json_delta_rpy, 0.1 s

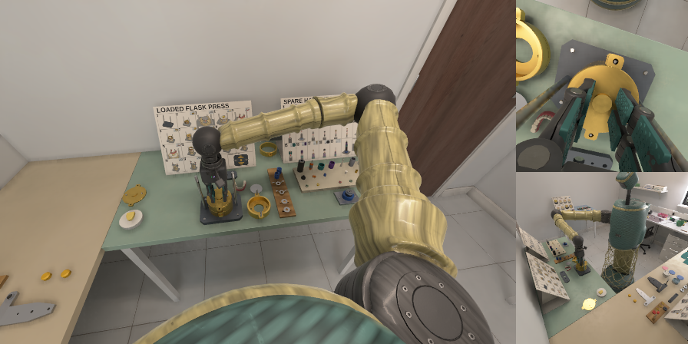R 596 -189 875, 0 1 -100, 42 91 1, 29. Base. Head -33 44. Camera 119 -46 1448, 60 -40 -70, -55 -83 0

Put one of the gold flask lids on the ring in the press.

{"arm": {"position": {"x": -0.6, "y": 0.1, "z": 9.9}}}
